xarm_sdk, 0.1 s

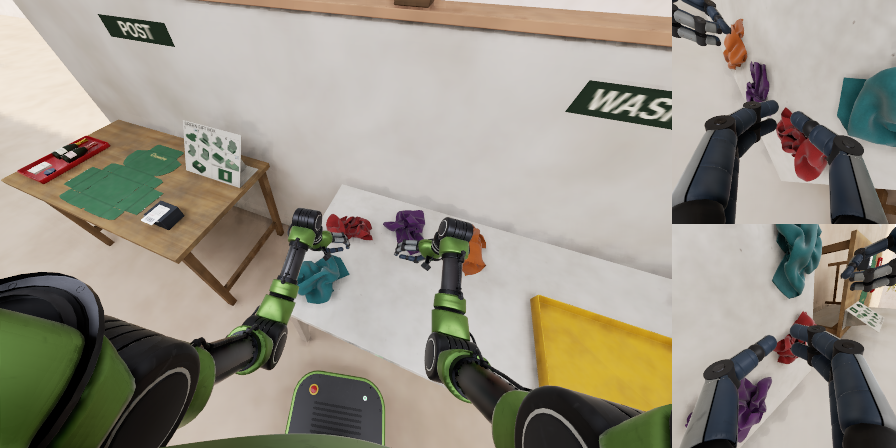R 588 -170 206, 17 72 -67, 16 66 74, 15, tips 0 -17 146, 12 15 147, -12 15 147. L 588 51 209, 31 -68 -67, -28 61 -74, 14, tips 0 16 146, 12 -14 147, -12 -15 147. Base. Head 8 52. Camera 111 10 967, 61 9 -79, 14 -99 0
right.set_servo_cartesian([588.4, -170.3, 205.6, 132.4, -0.1, 166.4])
right.set_gripper_position(99)
right.move_thumb(0.0, -16.8, 146.0)
right.move_index(11.5, 15.0, 146.8)
right.move_middle(-11.5, 14.9, 146.7)
left.set_servo_cartesian([587.5, 50.9, 208.6, -132.0, -0.2, -155.4])
left.set_gripper_position(92)
left.move_thumb(0.0, 16.1, 145.9)
left.move_index(11.5, -14.5, 146.8)
left.move_middle(-11.5, -14.9, 146.6)
base.move(0.0, 0.0, 0.0)
head.move(8.0, 52.0)

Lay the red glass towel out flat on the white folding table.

right.set_servo_cartesian([587.0, -170.0, 206.4, 132.4, 0.0, 166.4])
right.set_gripper_position(100)
right.move_thumb(0.0, -17.5, 146.0)
right.move_index(11.5, 14.7, 146.9)
right.move_middle(-11.5, 15.3, 146.9)
left.set_servo_cartesian([586.1, 51.2, 209.2, -132.0, -0.1, -155.4])
left.set_gripper_position(93)
left.move_thumb(0.0, 16.0, 146.0)
left.move_index(11.5, -14.4, 146.8)
left.move_middle(-11.5, -14.2, 146.5)
base.move(41.4, 7.7, 0.3)
